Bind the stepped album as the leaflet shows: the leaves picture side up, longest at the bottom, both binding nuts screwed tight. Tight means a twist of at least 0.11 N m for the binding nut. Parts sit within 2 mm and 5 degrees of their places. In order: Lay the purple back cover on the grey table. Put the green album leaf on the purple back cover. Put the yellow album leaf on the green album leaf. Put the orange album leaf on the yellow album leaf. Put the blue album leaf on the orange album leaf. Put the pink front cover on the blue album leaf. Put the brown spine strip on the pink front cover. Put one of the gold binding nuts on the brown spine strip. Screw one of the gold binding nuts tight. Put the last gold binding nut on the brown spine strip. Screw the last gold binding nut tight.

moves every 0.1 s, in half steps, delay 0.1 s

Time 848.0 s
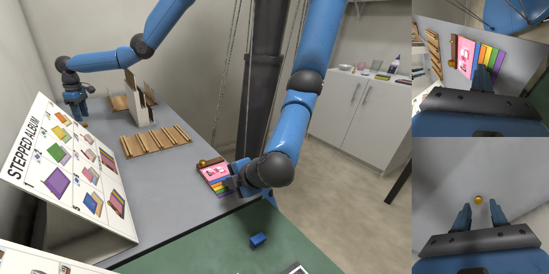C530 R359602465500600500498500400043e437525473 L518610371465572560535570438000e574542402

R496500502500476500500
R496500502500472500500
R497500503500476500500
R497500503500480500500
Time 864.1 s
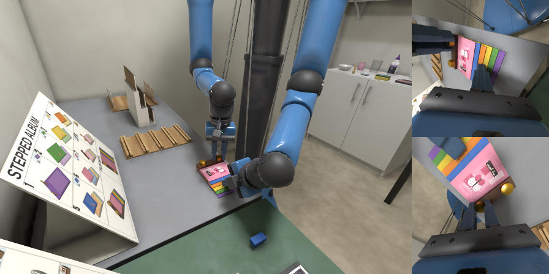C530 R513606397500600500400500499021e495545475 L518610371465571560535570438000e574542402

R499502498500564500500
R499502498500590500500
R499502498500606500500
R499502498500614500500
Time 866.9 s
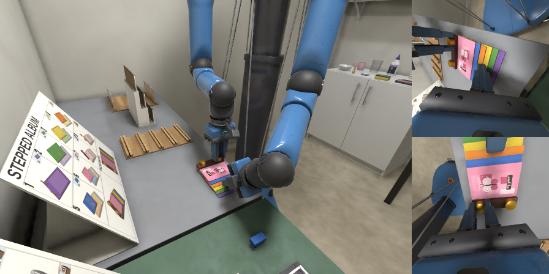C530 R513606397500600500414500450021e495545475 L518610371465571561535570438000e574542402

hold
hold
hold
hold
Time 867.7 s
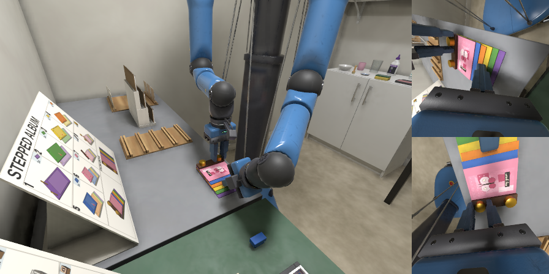C530 R513606397500600500416500446028e495545475 L518610371465572560535570438000e574542402

R502500499500394500500
R499500498500386500500
R499502498502384499500
R499502498502384499500
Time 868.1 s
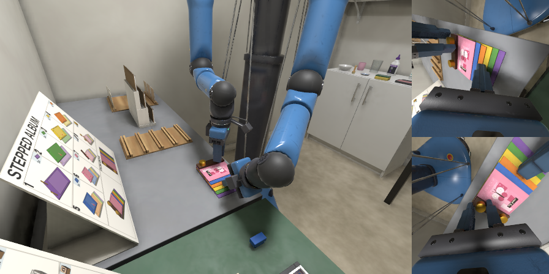C530 R513606397500600500481500402028e495545475 L518610371465572560535570438000e574542402

R499500498500384500500
R499500498500382500500
R499500498500382500500
R499500498500384500500
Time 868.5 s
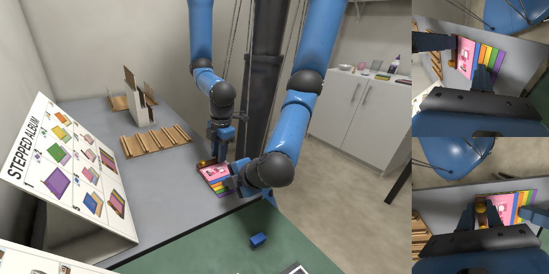C530 R513606397500600500565500424028e495545475 L518610371465572560535570438000e574542402

R499500498500384500500
R499502498502384499500
R499502498502384499500
R499500498500384500500
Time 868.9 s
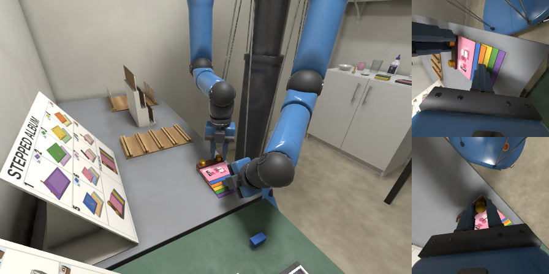C530 R513606397500600500600500502028e495545475 L518610371465572560535570438000e574542402

R499500498500384500500
R499500498500384500500
R499500498500382500500
R501500497500382500500
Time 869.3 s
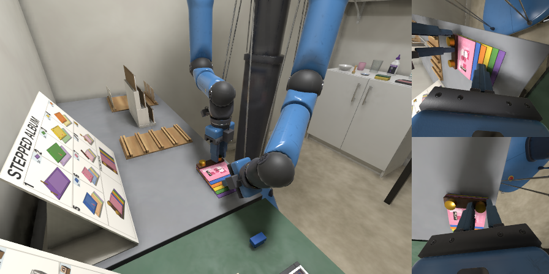C530 R513606397500600500562500579028e495545475 L518610371465572560535570438000e574542402

R502500499500384500500
R500500500500384500500
R499502498500384500500
R499502498500384500500
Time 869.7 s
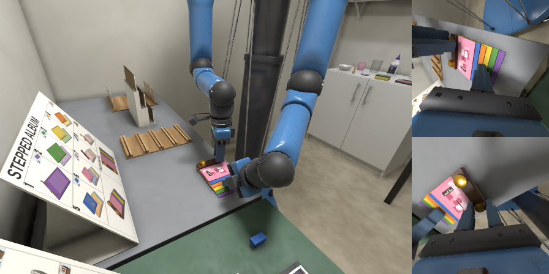C530 R513606397500600500477500597028e495545475 L518610371465572560535570438000e574542402

R499500498500384500500
R499500498500384500500
R499500498500386500500
R499500498500402500500
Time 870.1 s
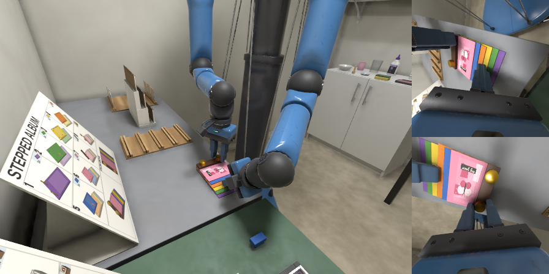C530 R513606397500600500410500544028e495545475 L518610371465572560535570438000e574542402

R499500498500426500481
R499502498500460500500
R499502498500486500500
hold
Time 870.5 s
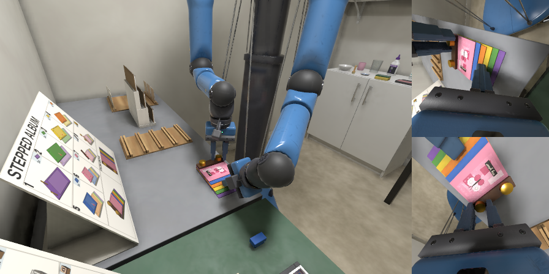C530 R513606397500600500400500500026e495545475 L518610371465572560535570438000e574542402

R499500498
hold
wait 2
R499500498500530500500
R499500498500564500500
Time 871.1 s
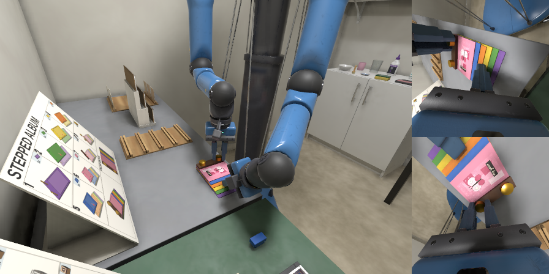C530 R513606397500600500400500502022e495545475 L518610371465572560535570438000e574542402

R499500498500590500500
R499500498500606500500
R499500498500614500500
R499500498500616500500
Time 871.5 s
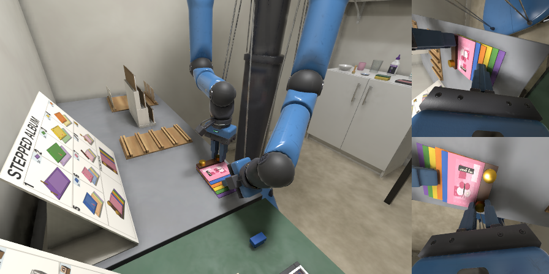C530 R513606397500600500426500567022e495545475 L518610371465571560535570438000e574542402

R499500498500616500500
R497500499500618500500
R497500499500618500500
R497500499500616500500
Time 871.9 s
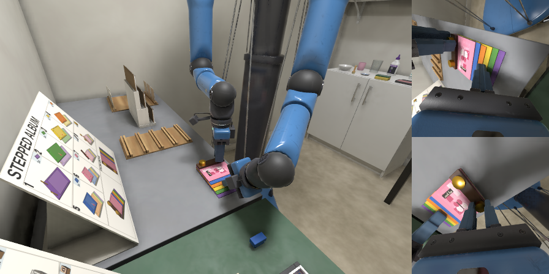C530 R513606397500600500506500600022e495545475 L518610371465571561535570438000e574542402

R498500501500616500500
R498500501500616500500
R498500501500616500500
R498498501500618500500
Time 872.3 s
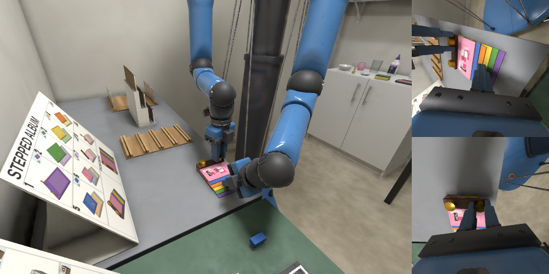C530 R513606397500600500581500558022e495545475 L518610371465571561535570438000e574542402

R498498501500618500500
R498498501500616500500
R498498501500616500500
R500498500500616500500
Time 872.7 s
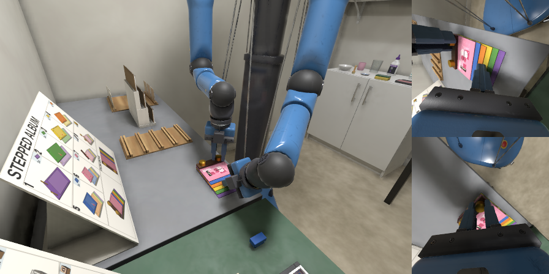C530 R513606397500600500596500473022e495545475 L518610371465571561535570438000e574542402

R501498502500616500500
R500498500500618500500
R500498500502616499500
R500498500502616499500
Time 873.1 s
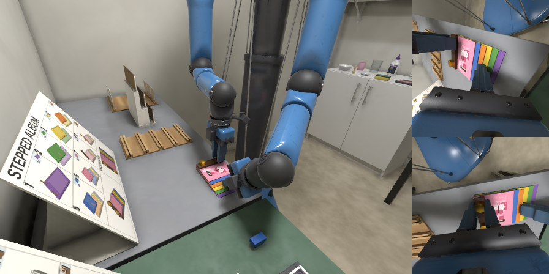C530 R513606397500600500540500408022e495545475 L518610371465571561535570438000e574542402

R500498500500616500500
R500498500500616500500
R500498500500618500500
R502498499500614500500
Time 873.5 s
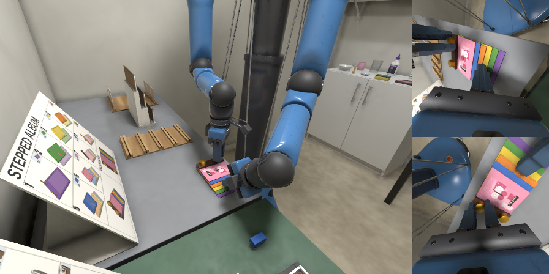C530 R513606397500600500454500411022e495545475 L518610371465571561535570438000e574542402

R502498499500596500500
R499498498500574500515
R499498498500542500506
R499498498500514500500
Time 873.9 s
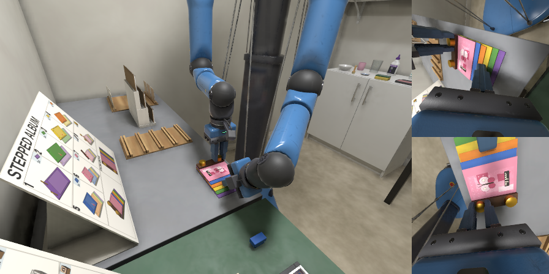C530 R513606397500600500409500458022e495545475 L518610371465571561535570438000e574542402

hold
R499500498500496500500
R499502498500470500500
R500500500500440500500
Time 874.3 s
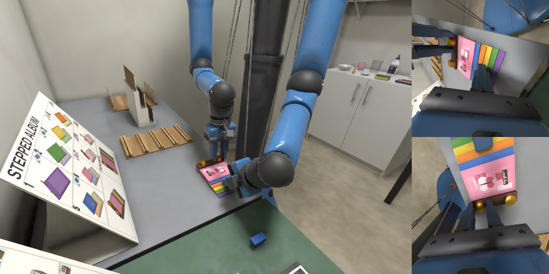C530 R513606397500600500410500456028e495545475 L518610371465572560535570438000e574542402

R500500500500412500500
R499500498500392500500
R499502498502386499500
R499502498502384499500
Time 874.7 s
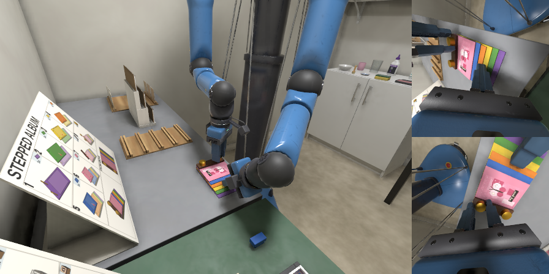C530 R513606397500600500460500408028e495545475 L518610371465572560535570438000e574542402

R499500498500382500500
R499500498500382500500
R501500497500384500500
R501500497500384500500
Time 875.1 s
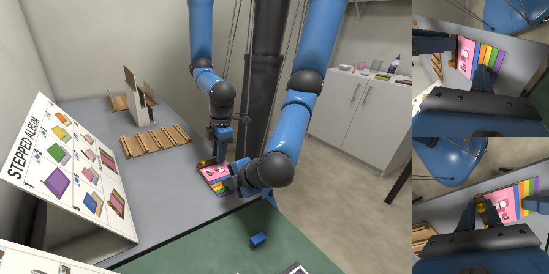C530 R513606397500600500546500411028e495545475 L518610371465572560535570438000e574542402

R499500498500384500500
R499500498500384500500
R499500498500382500500
R499502498500382500500
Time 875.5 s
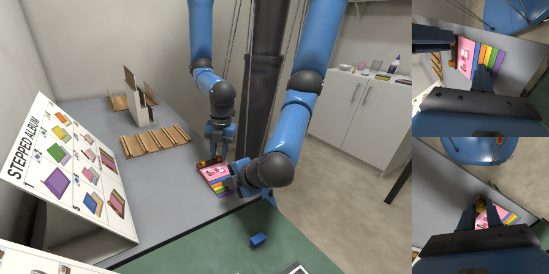C530 R513606397500600499598500480028e495545475 L518610371465572560535570438000e574542402

R499502498501384502500
R499500498501388502500
R499500498502404499500
R499500498502426499481
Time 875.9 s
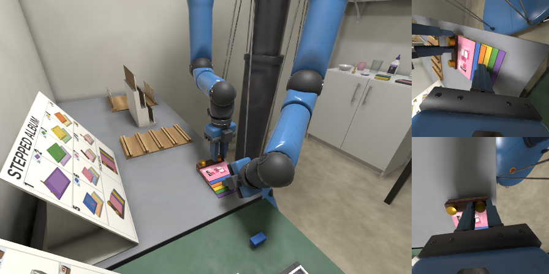C530 R513606397500600499579501561028e495545475 L518610371465572560535570438000e574542402

R499500498500458500500
R499500498500486500500
R499502498500498500500
hold
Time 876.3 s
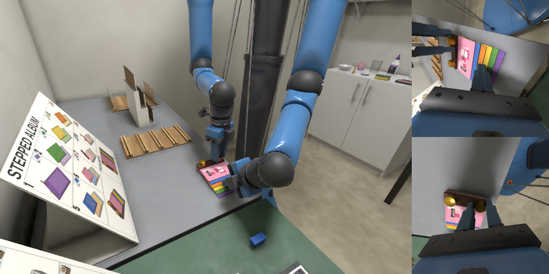C530 R513606397500600500560500580024e495545475 L518610371465572560535570438000e574542402

hold
R499500498500506500500
R499500498500530500500
R499500498500558500500
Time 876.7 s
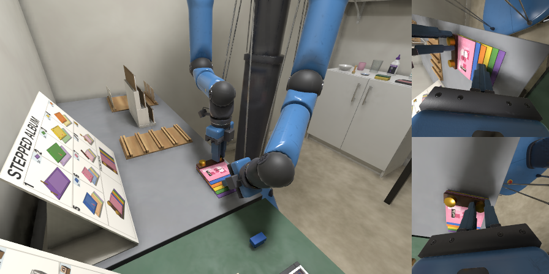C530 R513606397500600500564500577021e495545475 L518610371465572560535570438000e574542402

R499500498500586500500
R499500498500606500500
R499500498500614500500
R499500498500614500500
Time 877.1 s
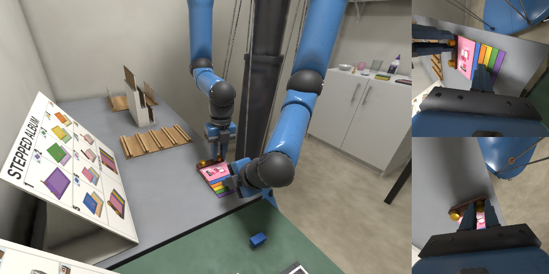C530 R513606397500600500598500519021e495545475 L518610371465571560535570438000e574542402

R499500498500614500500
R499500498500612500500
R499500498500596500500
R499500498500574500500
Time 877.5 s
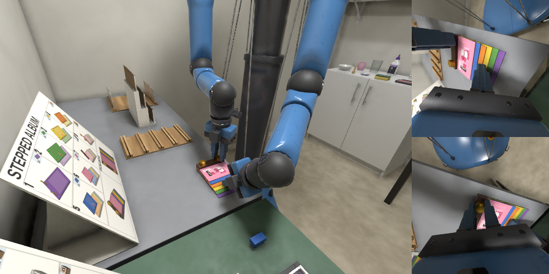C530 R513606397500600500579500439021e495545475 L518610371465571560535570438000e574542402

R497500499500544500500
hold
hold
hold
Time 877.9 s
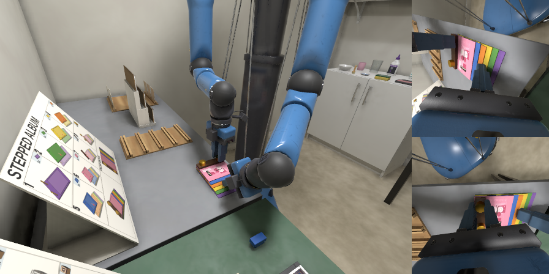C530 R513606397500600500561500421021e495545475 L518610371465571561535570438000e574542402

R497500499500524500500
R497500499500548500500
R500500500502566499500
R500500500502578499500
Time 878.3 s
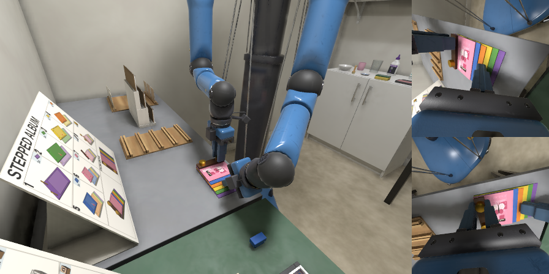C530 R513606397500600500541500409022e495545475 L518610371465571561535570438000e574542402

R497500499501572502500
R497500499501556502500
R500500500500532500500
hold
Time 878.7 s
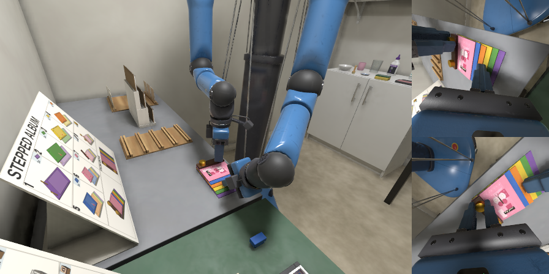C530 R513606397500600500495500400022e495545475 L518610371465571561535570438000e574542402

hold
R500500500502522499500
R500500500502548499500
R500500500500568500500
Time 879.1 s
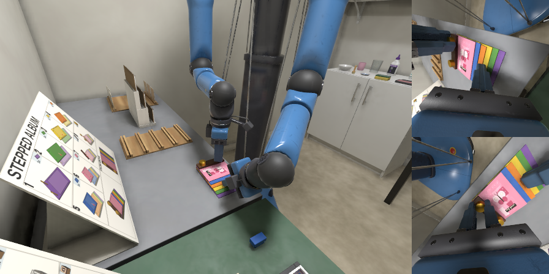C530 R513606397500600500482500402022e495545475 L518610371465571561535570438000e574542402

R500502500500578500500
R498502501500572500500
R498500501500558500500
R500500500502532499500
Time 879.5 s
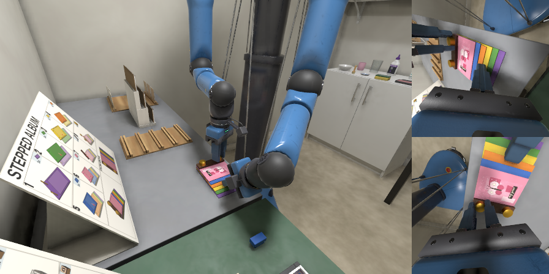C530 R513606397500600500436500423022e495545475 L518610371465571561535570438000e574542402

R501500497502510499500
hold
hold
R499502498500524500500
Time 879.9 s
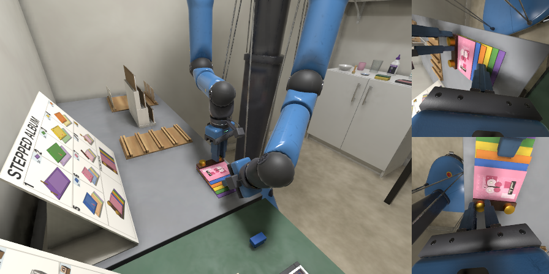C530 R513606397500600500429500429022e495545475 L518610371465572561535570438000e574542402

R499502498500546500500
R499500498500554500500
R499500498500550500515
R499500498500532500510
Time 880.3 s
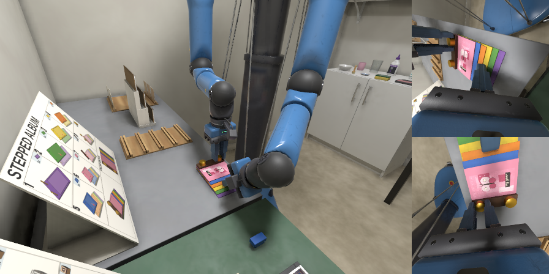C530 R513606397500600500411500455022e495545475 L518610371465572560535570438000e574542402

hold
hold
hold
hold
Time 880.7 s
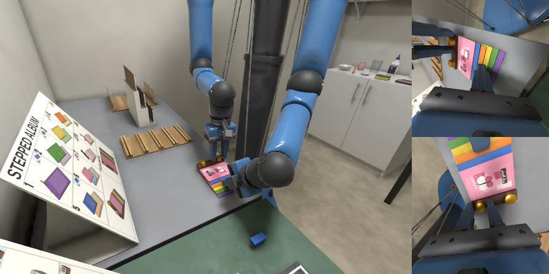C530 R513606397500600500407500463032e495545475 L518610371465572561535570438000e574542402

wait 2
R499494498 L502508504
R499482498 L503502503
R500468500 L504488498
R502456499500500500525 L506472495
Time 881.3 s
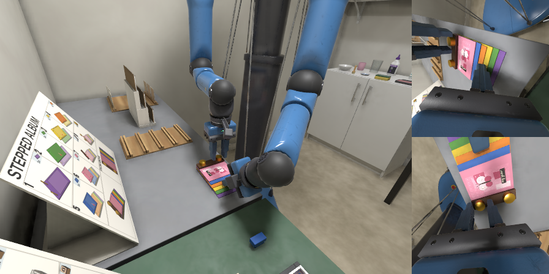C530 R513604397500600500407500463032e495545475 L518610371465572560535570437000e574542402

R502450499 L507454490
R501450502 L509446490
R499464503 L507448490
R500478500 L506456493500502500540
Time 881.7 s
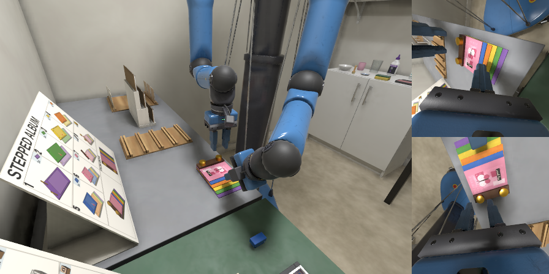C530 R513594397500600500407500463038e495545475 L519601369466572560536569437000e576542403

R499490498 L503470497500502500540
L499482498500500500540
R500500500 L500492500502500499540
L501498502502500499540
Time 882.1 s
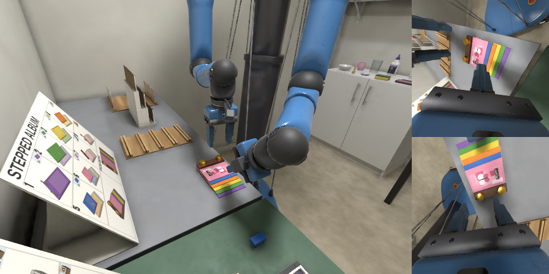C530 R513591397500600500407500463057e495545474 L520594368466573560536569437000e576542404

L500500500500500500540
L500500500500500500529
hold
hold
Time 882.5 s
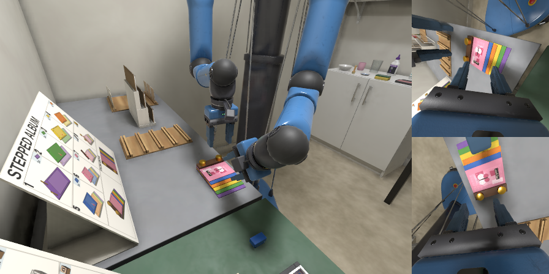C530 R513590397500600500407500463057e495545474 L520593368466572560536569437056e576542404

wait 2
R501500502
R502500504
hold
R500500500
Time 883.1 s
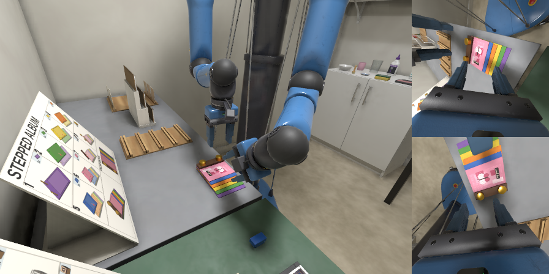C530 R513591397500600500407500463057e495545474 L520593368466572560536569437056e576542404

hold
hold
hold
hold
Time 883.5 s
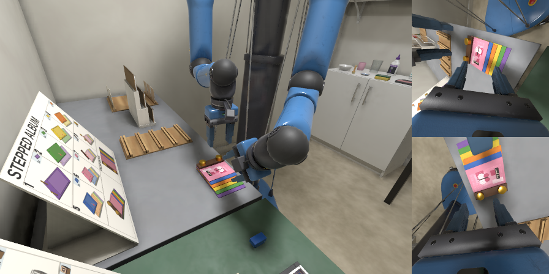C530 R513591397500600500407500463057e495545474 L520593368466572560536569437056e576542404

hold
hold
